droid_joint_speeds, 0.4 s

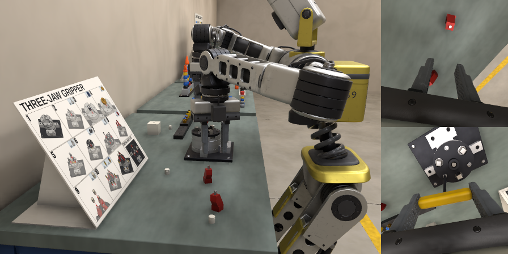R joints 110 25 -90 108 -70 93 -82, 361 -46 1040, 0 0 -100, 24 97 0, 79. L joints 116 82 -104 134 -79 96 -20, 296 300 980, 0 0 -100, -95 -30 0, 36. Torso joints 380. Base. Camera 242 1135 1257, 13 -96 -26, -99 -13 0

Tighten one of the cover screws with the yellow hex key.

[0.05, -0.01, -0.05, 0.00, 0.03, -0.05, 0.67, 0.38, 0.00, 0.00, 0.00, 0.00, 0.00, 0.00, 0.00, 0.67, 0.000, 0.000, 0.000, 0.000]
